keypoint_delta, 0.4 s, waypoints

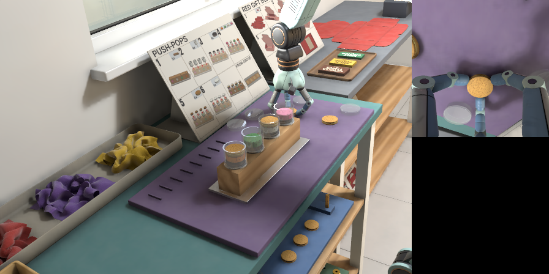R 193 634 1251, 0 100 0, -84 0 55, 42, tips 0 -30 134, 25 14 134, -25 14 134. Base. Camera 651, -5 48 87, 99 10 0

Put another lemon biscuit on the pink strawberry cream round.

R499506501485499510512499492t500502501i489495493m511494493 B500500500
